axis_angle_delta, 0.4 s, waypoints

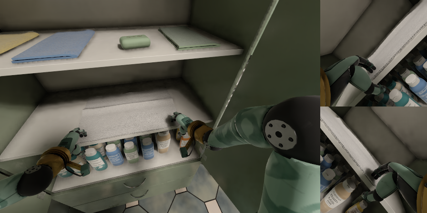R 439 -159 922, 40 7 -91, 90 18 41, 48, tips 12 9 104, 18 70 105, 4 70 105. L 443 204 921, 41 0 -91, -91 0 -41, 49, tips 13 -9 105, 18 -70 105, 3 -70 105. Camera 136 -18 1332, 72 -17 -67, -23 -97 0

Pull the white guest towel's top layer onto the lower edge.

right position: -1.6 0.0 -0.5; rotation: -0.10 0.93 -0.36 0.3; gripper: 4.7; thumb: 0.0 0.1 0.0; index: 0.0 -0.2 0.0; middle: 0.0 0.0 0.0
left position: -1.9 -0.1 -0.5; rotation: -0.07 1.00 0.05 0.4; gripper: 3.7; thumb: 0.0 0.0 0.0; index: 0.0 0.1 0.0; middle: 0.0 -0.1 0.0
